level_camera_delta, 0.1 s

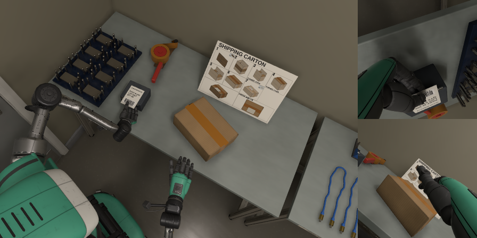R 89 1145 276, 16 79 60, 18 -62 77, 0, tips 55 104 75, 21 110 122, 4 111 124, -13 109 121, -32 103 103. L -162 1230 635, 8 0 100, 0 -100 0, 1, tips 15 -38 125, 21 -53 126, 4 -54 125, -12 -54 122, -27 -55 110. Base. Camera 2122, 7 91 42, 100 -8 0

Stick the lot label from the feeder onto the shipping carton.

R500500500500500500501t501500500i500500500m500500500r500500500l499501499 L500500500500500500499t501497498i500502498m501500499r500505500l500504500
